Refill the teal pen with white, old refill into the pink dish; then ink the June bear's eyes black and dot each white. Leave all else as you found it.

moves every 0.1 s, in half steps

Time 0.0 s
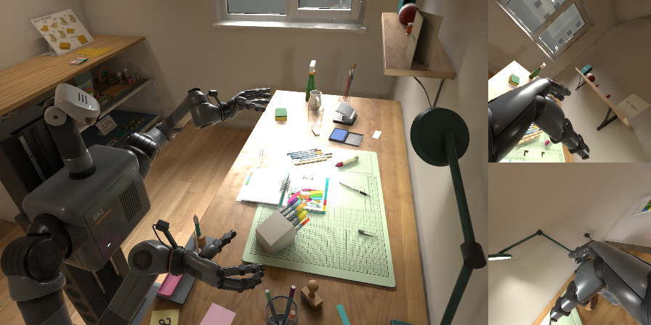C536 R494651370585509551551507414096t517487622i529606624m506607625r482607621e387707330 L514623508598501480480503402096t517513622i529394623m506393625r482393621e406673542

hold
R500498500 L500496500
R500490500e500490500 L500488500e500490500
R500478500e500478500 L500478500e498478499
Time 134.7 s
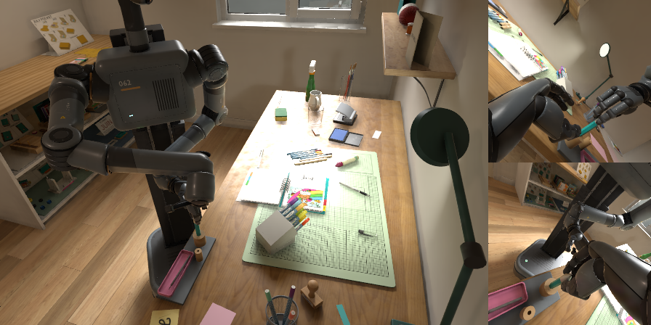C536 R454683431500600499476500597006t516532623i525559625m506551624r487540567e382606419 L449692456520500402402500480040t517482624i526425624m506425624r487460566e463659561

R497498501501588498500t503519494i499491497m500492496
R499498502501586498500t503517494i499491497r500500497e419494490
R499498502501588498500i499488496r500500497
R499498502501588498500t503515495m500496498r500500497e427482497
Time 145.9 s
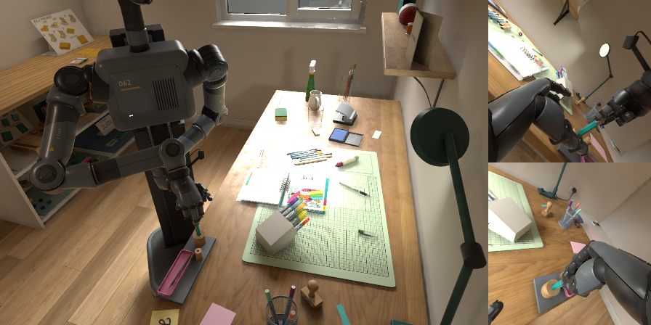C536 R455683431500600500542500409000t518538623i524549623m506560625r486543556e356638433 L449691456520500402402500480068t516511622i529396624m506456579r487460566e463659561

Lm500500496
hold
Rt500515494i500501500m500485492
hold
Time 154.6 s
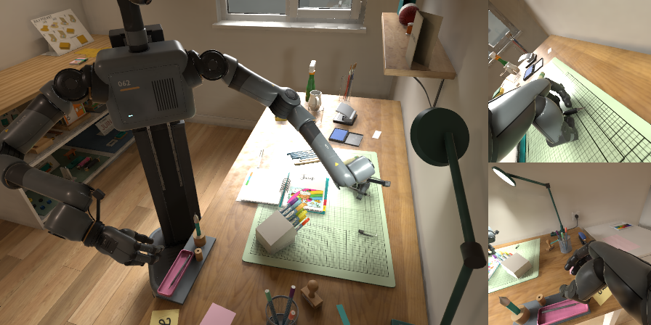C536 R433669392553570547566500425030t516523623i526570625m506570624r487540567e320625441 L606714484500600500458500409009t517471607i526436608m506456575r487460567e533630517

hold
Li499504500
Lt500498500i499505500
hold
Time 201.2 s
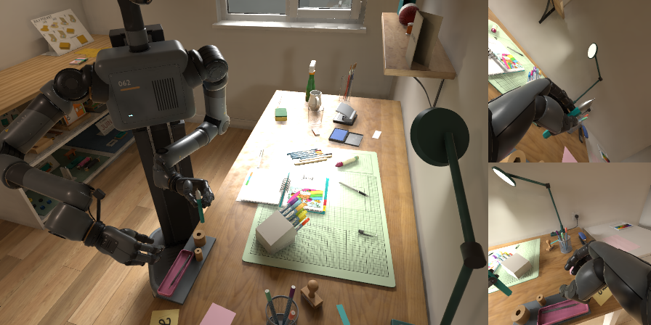C536 R433669392553570547566500425030t516523623i526570625m506570624r487540567e320625441 L462664430523495403403501477007t517465623i525442624m506442625r486458556e466664549

L600438479482492475500
L614448478488498462500
L618460488498508445500
L614472494509516431500e629466527
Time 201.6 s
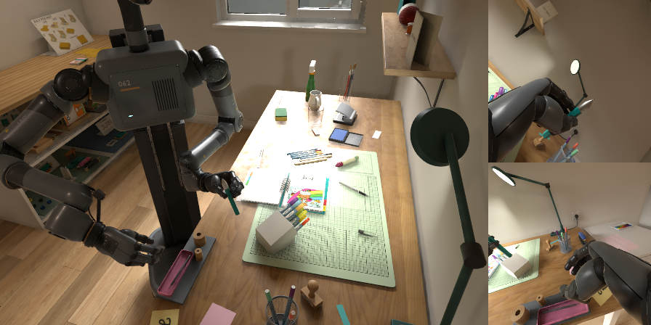C536 R433669391553570547566500425030t516523623i526570625m506570624r487540567e320625441 L486654426517484403408533479007t517465623i525442624m506442625r486458556e481663549

L602484501518522424500e636446534
L587492506525522424500e627428538
L574498513529522426500
L564500514532524428500
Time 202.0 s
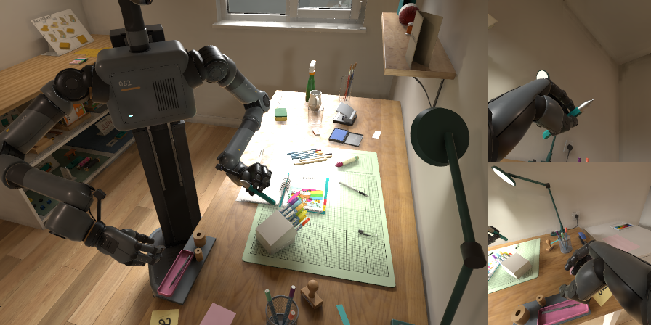C536 R433669391553571547566500425030t516523623i526570625m506570624r487540567e320625441 L501652427496497400434575500007t517465623i525442624m506442625r486458556e508648557

L558504517536524430500
L555504517537522429500
L550504519538522430500e574370510
L547506519540522431500
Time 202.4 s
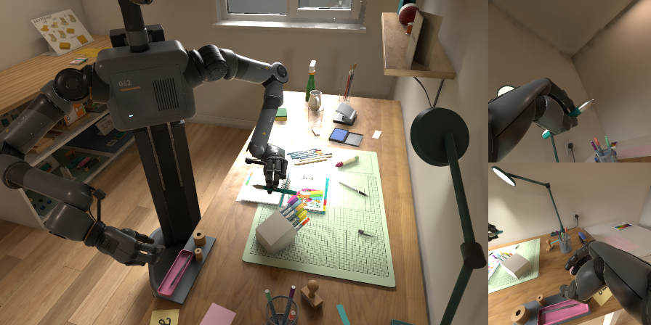C536 R433669392553571547566500425030t516523623i526570625m506570624r487540567e320625441 L513655431486530406484593532007t517465623i525442624m506442625r486458556e527622562

L543508522539522432500
L542510523542520432500
L542512528544516431500
L540518531546510432500
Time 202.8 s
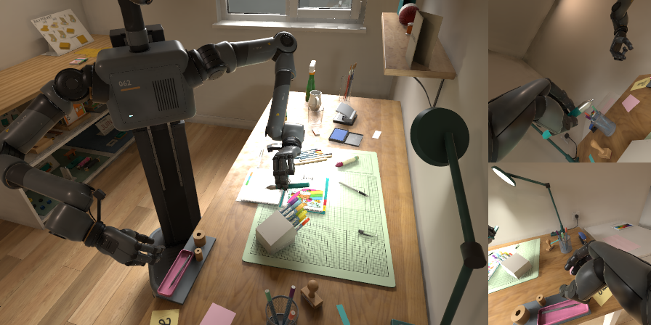C536 R433669391553570547566500425030t516523623i526570625m506570624r487540567e320625441 L524659438501567426541568561007t517465623i525442624m506442625r486458556e534594560

L539522536546506432500e477476542
L546524544546502432500
L552530557547496435500e459560564
L553538567544490440500e450582563
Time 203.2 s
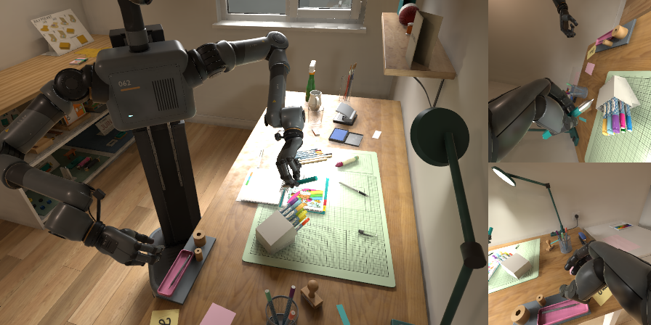C536 R433668391553571547566500425030t516523623i526570625m506570624r487540567e320625441 L535666450538579452563516576007t517465624i525442624m506442625r486458556e527596571

L553542570534472453500t505469486r500499500e428622561
L548544571521456466500e404642554
L542546573516442470500e391642532
L542554577520432468500e389636505
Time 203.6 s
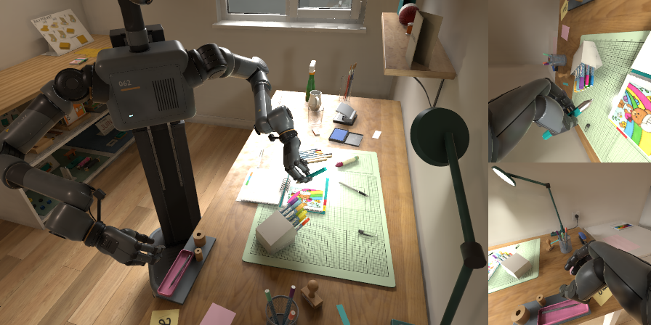C536 R433669392553571547566500425030t516523623i526570625m506570624r487540567e320625441 L547675467570570485533487594007t517465624i525442624m506442624r486457556e508623582

L534558567518442474500e409604489
L521560550511466486500e435560491
L511564535506484494500e456532499
L503566525
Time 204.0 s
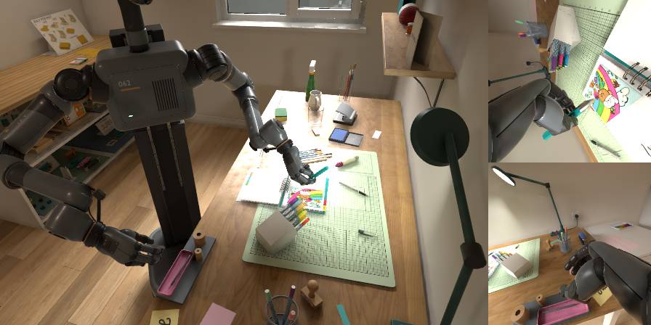C536 R433669391553571547566500425030t516523623i526570625m506570624r487540567e320625441 L553688478578563508508478597007t517465624i525442624m506442624r486457556e493638581

L499550513
L497524505
L498506499
hold
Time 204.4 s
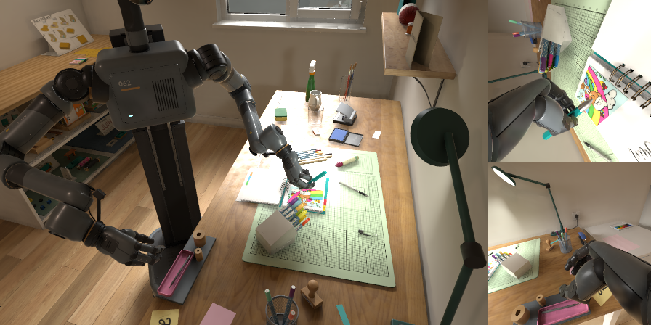C536 R433669392553571547566500425030t516523623i526570625m506570624r487540567e320625441 L552693479578563508508478597007t517465624i525442624m506443624r486457556e490640580

hold
hold
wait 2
L506504494
L514508488
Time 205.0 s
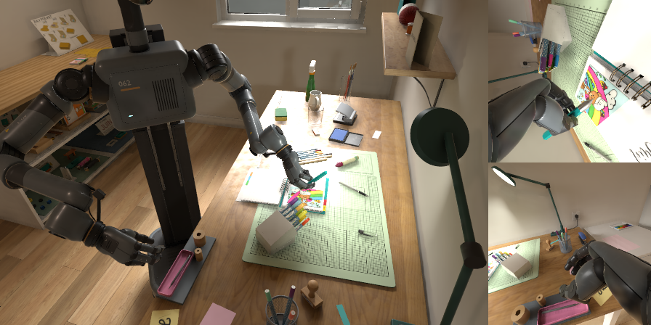C536 R433669392553571547566500425030t516523623i526570625m506570624r487540567e320625441 L553693479578563508508478597007t517465624i525442624m506443624r486457556e491640580

L516508486
L514508488
L512508488
L508506491
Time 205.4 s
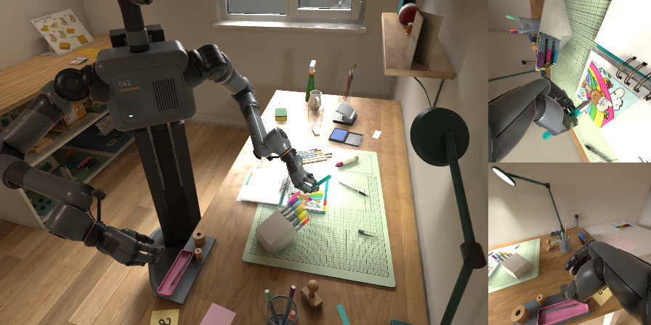C536 R433669392553571547566500425030t516523623i526570625m506570624r487540567e320625441 L556695476577563508508478597007t517465624i525442624m506443624r486457556e493642577

L506506494
L505506496
L504504498
hold
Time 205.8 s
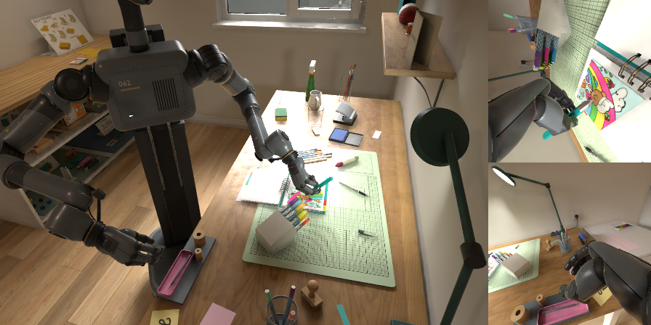C536 R433669392553571547566500425030t516523623i526570625m506570624r487540567e320625441 L557696475577563508508478597007t517465624i525442624m506443624r486457556e494643576

hold
hold
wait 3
L504502498
L507504497
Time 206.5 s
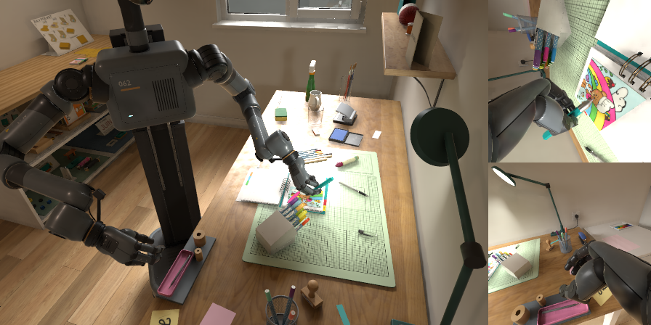C536 R433669392553571547566500425030t516523623i526570625m506570624r487540567e320625441 L558697475577563508508478597007t517465624i525442624m506443624r486457556e494643575

L505504496
L504504498
L502502497
L501502498
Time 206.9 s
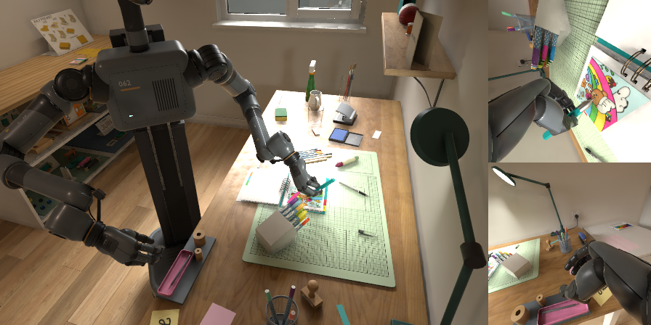C536 R433669392553571547566500425030t516523623i526570625m506570624r487540567e320625441 L559697474578563508508478597007t517465624i525442624m506442624r486457556e495644575

hold
hold
hold
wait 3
L498496503
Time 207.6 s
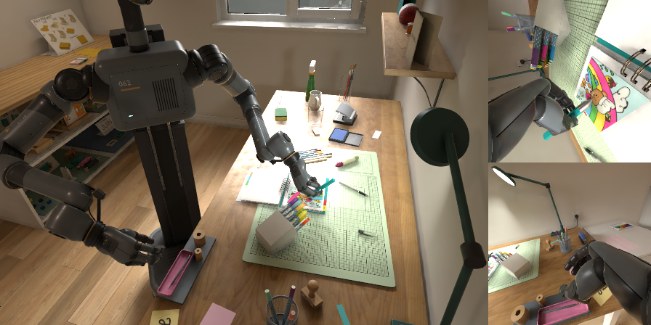C536 R433669392553571547566500425030t516523623i526570625m506570624r487540567e320625441 L559698474577563508508478597007t517465624i525442624m506442624r486457556e495644574

L495494504
L492492505
L487492506
L484492507
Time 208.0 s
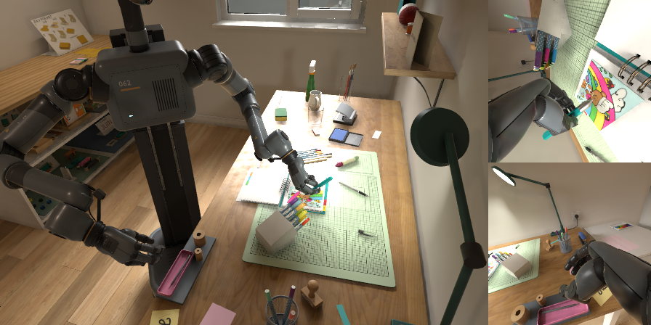C536 R433669392553571547566500425030t516523623i526570625m506570624r487540567e320625441 L556696475577563508508478597007t517465624i525442624m506443624r486457556e494643576

L484496507
hold
L498502499
L502504497
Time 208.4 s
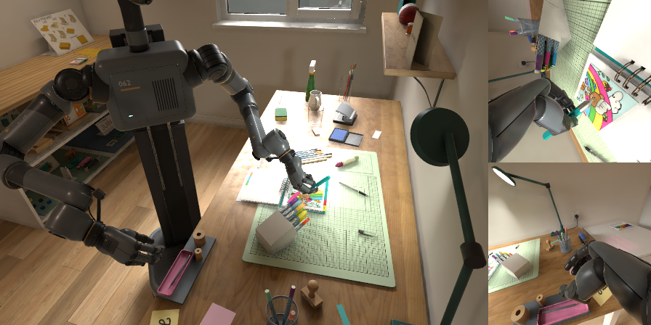C536 R433669392553571547566500425030t516523623i526570625m506570624r487540567e320625441 L555696476578563508508478597007t517465624i525442624m506443624r486457556e492643577

L504504498
hold
hold
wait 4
L501502498
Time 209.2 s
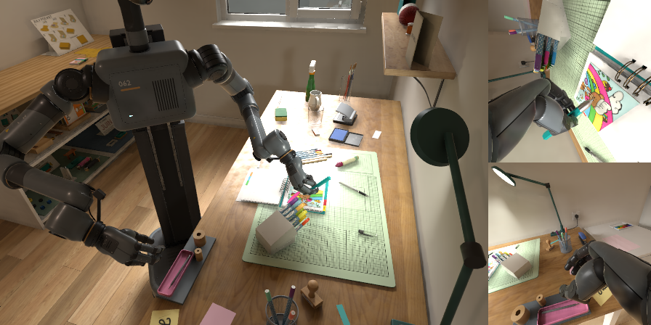C536 R433669392553571547566500425030t516523623i526570625m506570624r487540567e320625441 L555696475577563508508478597007t517465624i525442624m506443624r486457556e493643576

L503504495
L503506495
L504504498
L503502499
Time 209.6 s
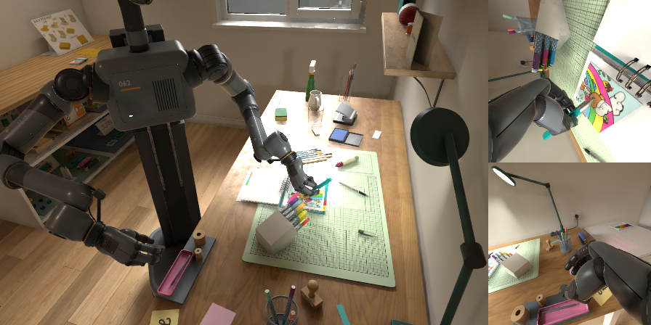C536 R433669391553571547566500425030t516523623i526570625m506570624r487540567e320625441 L556697475577563508508478597007t517465624i525442624m506443624r486457556e493644575

Lm500515493
L500502500
hold
hold
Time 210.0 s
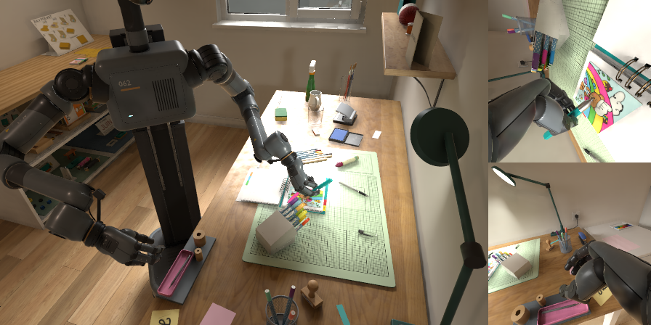C536 R433669392553571547566500425030t516523623i526570625m506570624r487540567e320625441 L556698475578563508508478597007t517465624i525442624m506442625r486457556e493644575

L500498500
L497496501
L496494502
L495494504
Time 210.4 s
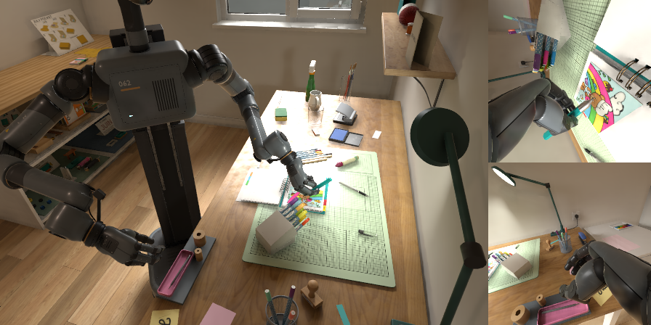C536 R433669392553571547566500425030t516523623i526570625m506570624r487540567e320625441 L556697475577563508508478597007t517465624i525442624m506442625r486457556e493644576

L494492506
L495486504
L497482501
L500482500
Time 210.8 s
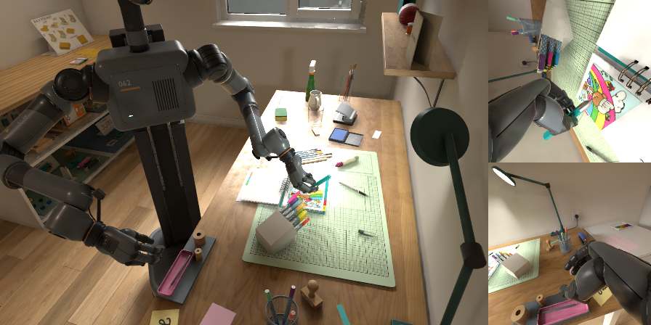C536 R433669392553571547566500425030t516523623i526570625m506570624r487540567e320625441 L555694475577563508508478597007t517465624i525442624m506442625r486457556e493642577

L500486500
L500492500
hold
hold
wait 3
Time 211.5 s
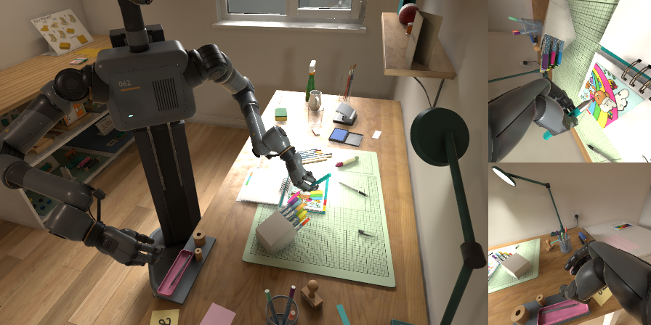C536 R433669392553571547566500425030t516523623i526570625m506570624r487540567e320625441 L555692475577563508508478597007t517465624i525442624m506442625r486457556e494641577

L493470493500502500500
L483438485499506502500
L469424470492522509500
L458424453486542519500
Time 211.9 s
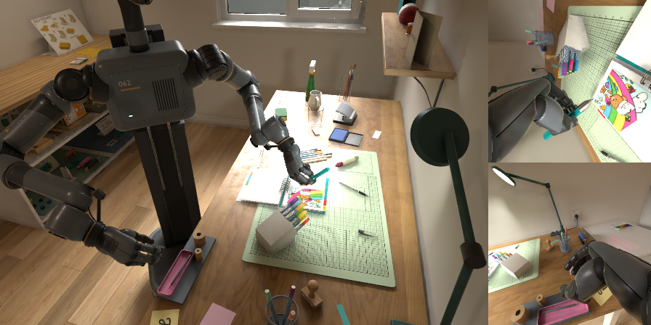C536 R433669391553570547566500425030t516523623i526570625m506570624r487540567e320625441 L550680470575566496521482596007t517465624i525442624m506442625r486457556e498636580

L451430435482558526500
L449440422481564531500
L448446419473554540500
L446450420464540551500
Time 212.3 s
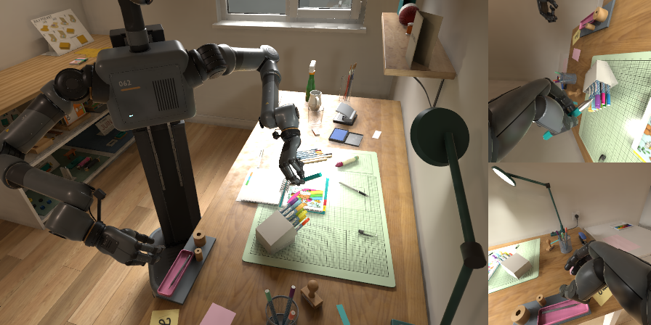C536 R433669392553571547566500425030t516523623i526570625m506570624r487540567e320625441 L539669455551577461557503582007t517465624i525442624m506442625r486457556e519610578

L446456427456524560500
L448460435450508566500e558410425
L455466447449498572500e536480440
L458472458448496574500
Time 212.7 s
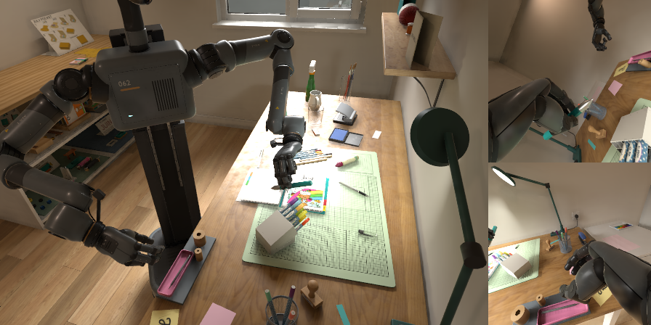C536 R433669391553571547566500425030t516523623i526570625m506570624r487540567e320625441 L525660439505569428545563563007t517465624i525442624m506442625r486457556e532592564

L459480468448490574500
L457486471451482573500
L452490475453478572500
L448490478455478573500
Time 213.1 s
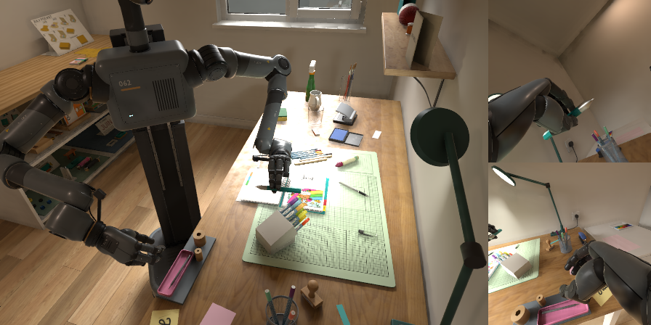C536 R433669392553571547566500425030t516523623i526570625m506570624r487540567e320625441 L516656433487540409500592540007t517465624i525442624m506442625r486457556e529615562

L447492479458476573500
L443494482458476573500e423628481
L439498484460476574500e414616471
L432500484463476576500e399608466
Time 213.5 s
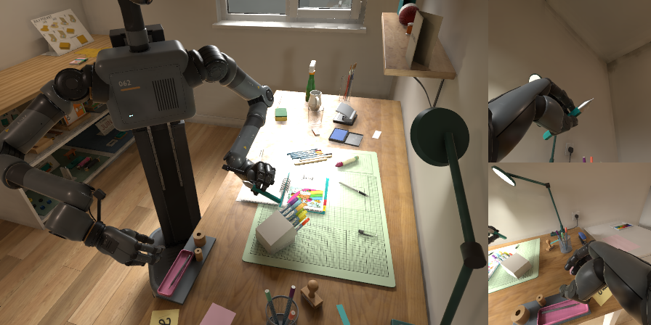C536 R433669391553571547566500425030t516523623i526570625m506570624r487540567e320625441 L502653428495499400439579502007t517465624i525442624m506442625r486457556e512644559

L420504489469476577500e384596464
L407508495473476579500e371582461
L397516500479478576500e369562465
L386526506488484570500e372540471
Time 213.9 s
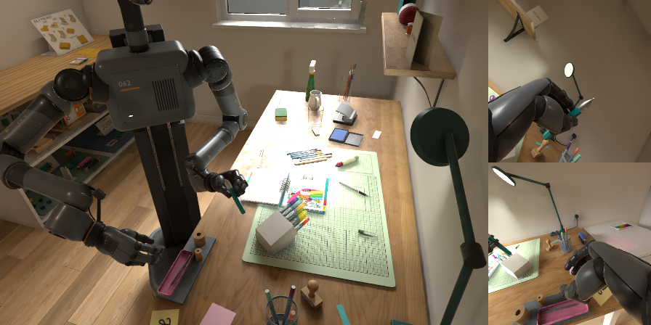C536 R433669391553571547566500425030t516523623i526570625m506570624r487540567e320625441 L482655427519484403408531477007t517465624i525442624m506442625r486457556e485662550

L385538512499490556500e408520479
L391546518508498540500e456510480
L407554518513506524500e497506477
L427560516515510514500e504504486
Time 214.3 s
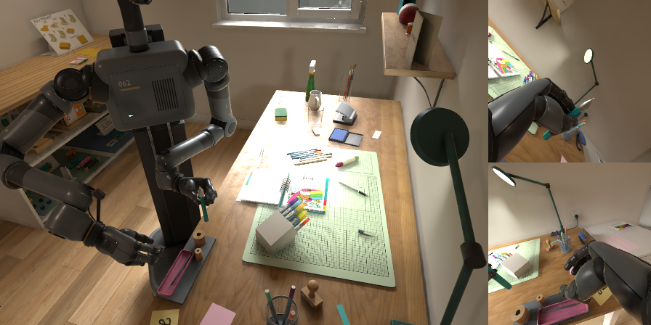C536 R433669392553571547566500425030t516523623i526570625m506570624r487540567e320625441 L460666431522495403403506478007t517465624i525442624m506442625r486457556e473665545

L451564512511510505500
L473562507506506501500
L489552503
L499542502500500500500
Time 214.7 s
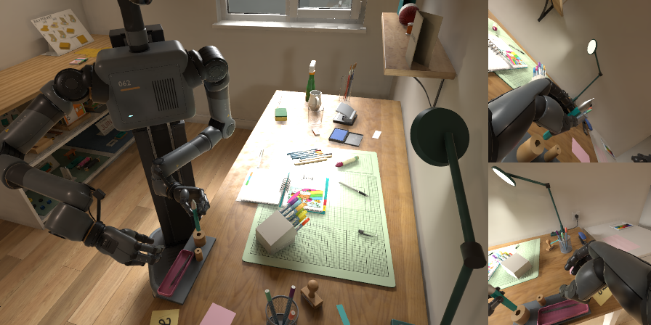C536 R433669392553571547566500425030t516523623i526570625m506570624r487540567e320625441 L454677432519499402402505481007t517465624i525442624m506442625r486457556e471665544

L502528501
hold
hold
hold
hold
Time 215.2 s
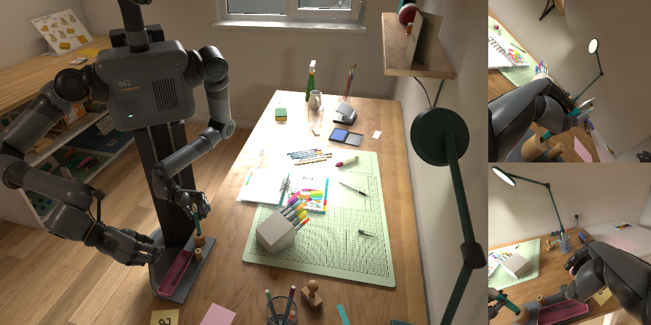C536 R433669392553571547566500425030t516523623i526570625m506570624r487540567e320625441 L455681432519499402402505481007t517465624i525442624m506442625r486457556e471666543

hold
Lt505469486m500516491
hold
hold
L497502501503500499500
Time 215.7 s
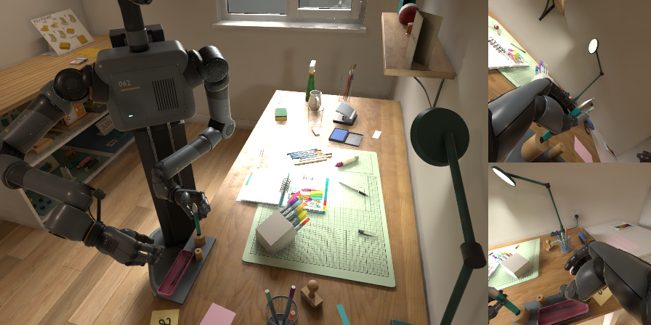C536 R433669392553571547566500425030t516523623i526570625m506570624r487540567e320625441 L455681432519500402402505481007t517465624i525442624m506443625r486457556e471666543

L496506500
L496508500
L498508499
L498512499
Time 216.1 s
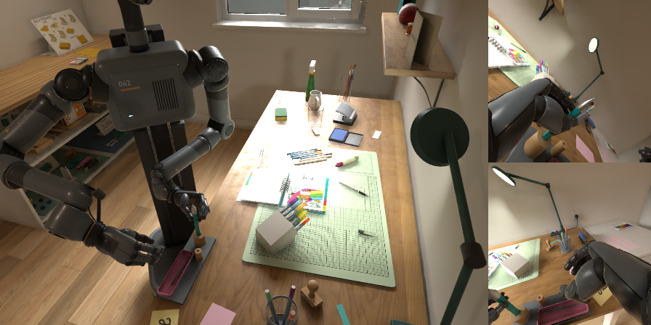C536 R433669392553571547566500425030t516523623i526570625m506570624r487540567e320625441 L454683432519500402402505481007t517465624i525442624m506443625r486457556e470666543

L500516500
L500522500
L500528500
L500530500502500501500
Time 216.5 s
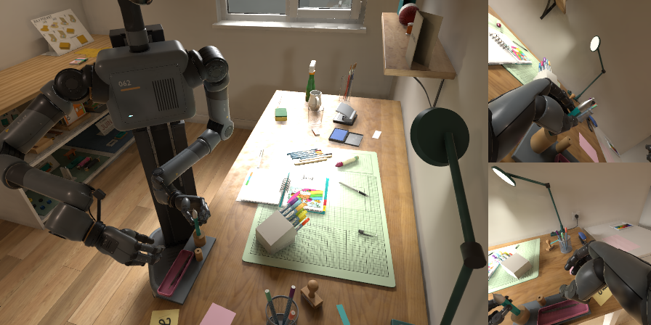C536 R433669392553571547566500425030t516523623i526570625m506570624r487540567e320625441 L454688432519500402402506481007t517465624i525442624m506443625r486457556e470666542

L500528500
L499524502e502502489
L499518502
hold
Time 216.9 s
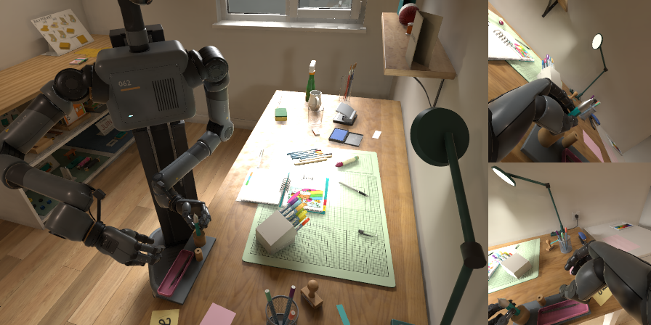C536 R433669391553571547566500425030t516523623i526570625m506570624r487540567e320625441 L454693432519501402402505481007t517465624i525442624m506443625r486457556e470666540

L500502500
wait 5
Lt502484494i499509497m500508496
Lt500501500i500501500m500501500
Li500499500m500499500
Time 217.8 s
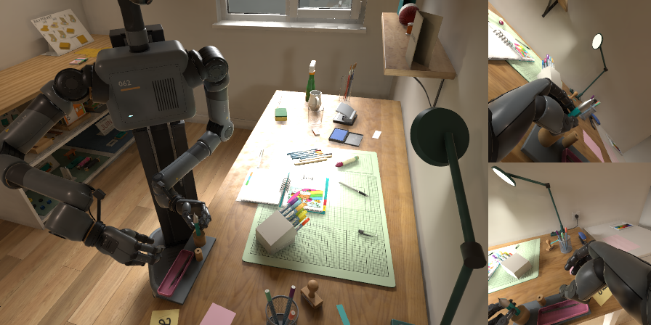C536 R433669392553571547566500425030t516523623i526570625m506570624r487540567e320625441 L454693432519501402402505481008t518467624i525441625m506442625r486457556e470666540

Lt500501500i500498500m500499500
Lt500501500i500498500m500498500
Lt500502500i500498500m500498500
Lt500508499i501492499m500491499r500502504
Lt500512500i501487500m500487500r500503506
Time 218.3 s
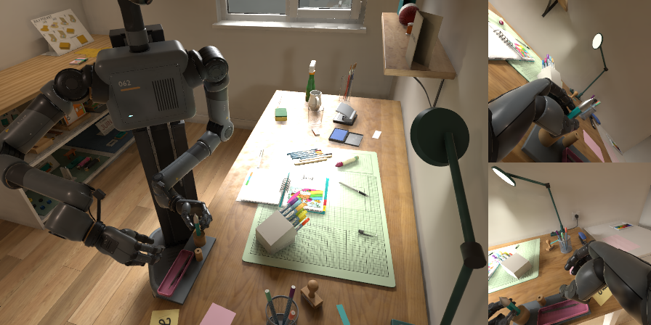C536 R433669392553571547566500425030t516523623i526570625m506570624r487540567e320625441 L454693432519501402402505481021t518473623i525435624m506435625r487458558e470666540

Lt499510500m500488500r500502507
Lm500494500r500501506
Lr500500504
hold
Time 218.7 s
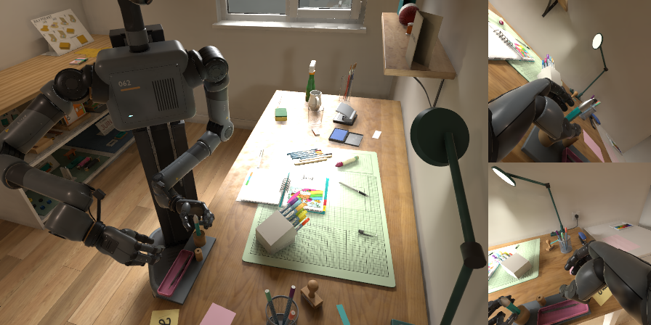C536 R433669392553571547566500425030t516523623i526570625m506570624r487540567e320625441 L454693432519501402402505481038t517480624i526426625m506426625r487460565e470666540

Lr500500501
Lr500500501
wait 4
L499500506
L496500518
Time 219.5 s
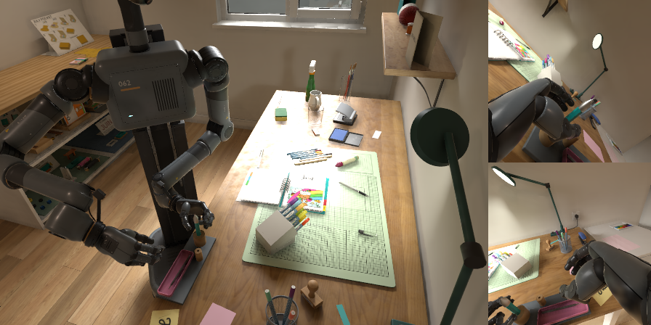C536 R433669391553571547566500425030t516523623i526570625m506570624r487540567e320625441 L454693433519501402402505481038t517481624i526426625m506426625r487460567e470666540

L494498529
L493498535
L491492541
L490486550
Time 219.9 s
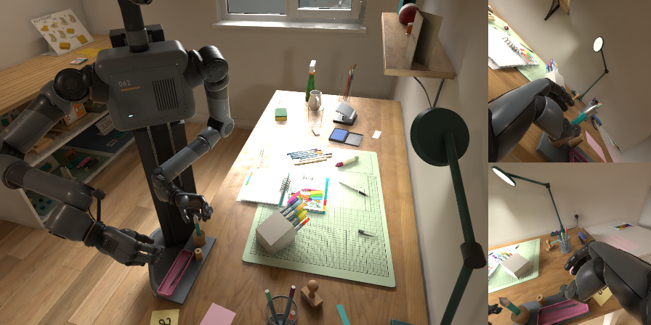C536 R433669391553570547566500425030t516523623i526570625m506570624r487540567e320625441 L452692441519501402402505481038t517481624i526426625m506426625r487460567e470665546

L490472555
L490456555498500499500e515484544
L491440553e516482543
L491428549e514480546
